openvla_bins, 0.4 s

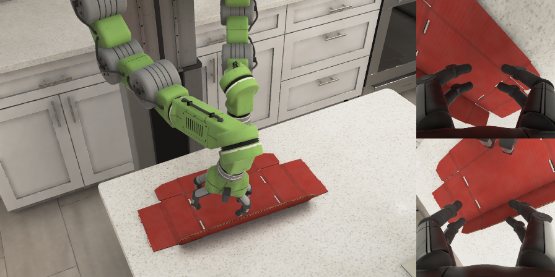R 26 151 1109, -14 56 82, 98 17 5, 82, tips 19 -49 146, 18 49 146, -18 49 147, -18 -49 146. L 81 78 1258, 3 81 58, 47 -53 71, 48, tips 18 34 138, 18 -31 134, -18 -31 134, -18 31 134. Base. Camera 923, -3 -77 -64

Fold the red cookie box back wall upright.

129 135 148 128 104 79 167 128 128 128 128 128 128 128 128 128 128 128 128 117 120 141 120 82 93 75 128 123 124 128 132 127 128 132 127 128 124 127 128 128 128
